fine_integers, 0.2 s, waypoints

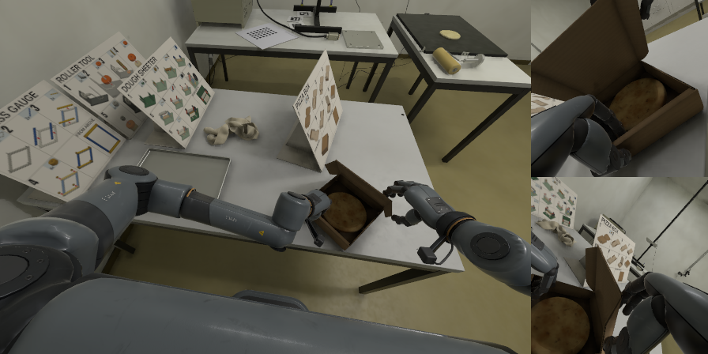R 415 -287 880, 33 9 -94, 91 25 34, 43, tips 17 17 124, 26 76 125, 6 77 125, -15 77 121. L 421 -108 758, 8 -7 -99, -77 63 -10, 12, tips 16 -32 123, 25 -60 124, 6 -61 125, -14 -63 120. Base. Camera 122 11 1362, 57 9 -82, 15 -99 0
41518,-28689,88028,17604,23103,4007,4265,1688,1723,12360,2618,7599,12489,560,7677,12471,-1525,7668,12103,42088,-10840,75757,-13211,27972,-1461,1249,1598,-3183,12335,2471,-6039,12449,560,-6124,12483,-1400,-6277,12043,0,0,0

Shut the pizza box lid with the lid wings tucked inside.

41533,-28682,87999,17599,23110,3998,4299,1695,1711,12359,2623,7546,12435,560,7704,12469,-1496,7716,12145,42093,-10836,75729,-13216,27974,-1455,3858,1705,-1741,12338,2575,-7524,12450,560,-7409,12484,-1503,-7458,12045,0,0,-1
